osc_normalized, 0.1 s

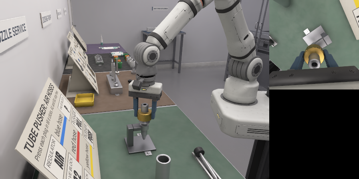R 487 316 133, 1 1 -100, 99 -14 0, 53. Base. Camera 425 1010 508, 13 -92 -37, -99 -14 0

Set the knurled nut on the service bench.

[0.001, 0.001, 0.093, 0.000, 0.000, 0.000, 0.17, 0.000, 0.000, 0.000]
